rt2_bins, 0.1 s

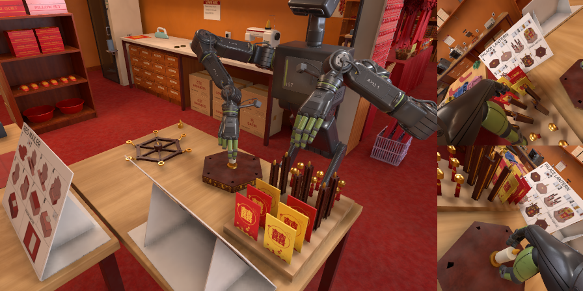R 470 -54 71, 1 -1 -100, 79 62 0, 45, tips 15 17 124, 23 77 126, 7 77 125, -10 40 66, -22 39 59. L 459 218 239, 0 0 -100, -100 0 0, 96, tips 15 12 123, 21 -106 124, 4 -106 125, -13 -107 122, -28 -104 102. Base. Camera 1169 530 626, -63 -59 -50, -68 73 0

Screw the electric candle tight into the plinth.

0 128 128 128 128 129 141 136 128 128 128 128 128 128 128 128 128 128 128 128 128 128 128 128 128 128 128 128 128 0 128 128 128 128 128 128 128 128 128 128 128 128 128 128 128 128 128 128
